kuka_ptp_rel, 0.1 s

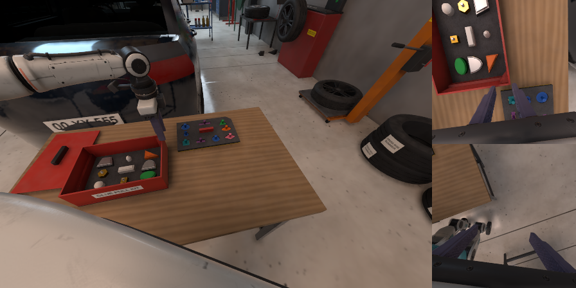R joints -7 114 34 110 -58 104 -148, 337 -380 334, 0 0 -100, 0 -100 0, 128. L joints 99 61 -104 97 94 -84 155, 472 346 112, -1 0 -100, 87 49 0, 40. Torso joints 375. Base. Head 17 49. Camera 144 23 520, 62 19 -76, 30 -96 0

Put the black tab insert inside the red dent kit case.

R: PTP_REL {A1 0.01, A2 0.04, A3 0.03, A4 -0.06, A5 0.05, A6 0.04, A7 -0.02}
L: PTP_REL {A1 -0.34, A2 -4.43, A3 -0.18, A4 -4.23, A5 0.80, A6 0.46, A7 0.10}
